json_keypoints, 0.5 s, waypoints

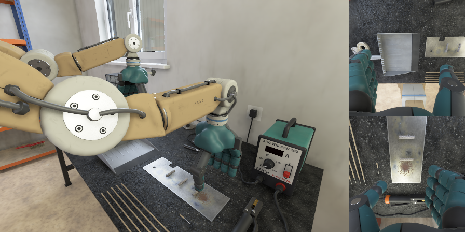R 671 -349 119, 1 0 -100, 100 0 1, 98, tips 0 -63 181, 43 60 184, 14 60 184, -14 60 184, -43 60 184. L 673 69 255, 0 0 -100, 0 -100 0, 156, tips 0 97 180, 43 -93 183, 14 -93 183, -14 -93 183, -43 -93 183. Camera 275 -569 474, 67 66 -34, 70 -71 1
{"right": {"points": [669.8, -349.6, 239.5, 612.0, -349.3, 119.0, 729.9, -349.6, 120.0], "thumb": [0.0, -63.3, 180.7], "index": [42.7, 60.5, 183.5], "middle": [14.2, 60.5, 183.5], "ring": [-14.2, 60.5, 183.5], "little": [-42.7, 60.5, 183.5]}, "left": {"points": [673.6, 68.9, 375.4, 673.6, -19.1, 255.2, 673.1, 157.3, 255.5], "thumb": [0.0, 96.6, 180.2], "index": [42.7, -93.4, 183.4], "middle": [14.2, -93.4, 183.4], "ring": [-14.2, -93.4, 183.4], "little": [-42.7, -93.4, 183.4]}}

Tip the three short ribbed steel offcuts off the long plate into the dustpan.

{"right": {"points": [669.7, -349.0, 199.1, 611.3, -348.8, 78.5, 730.5, -349.0, 79.7], "thumb": [0.0, -63.9, 180.6], "index": [42.7, 61.3, 183.5], "middle": [14.2, 61.3, 183.5], "ring": [-14.2, 61.3, 183.5], "little": [-42.7, 61.3, 183.5]}, "left": {"points": [674.1, 68.8, 334.5, 674.2, -19.4, 214.5, 673.7, 157.0, 214.5]}}
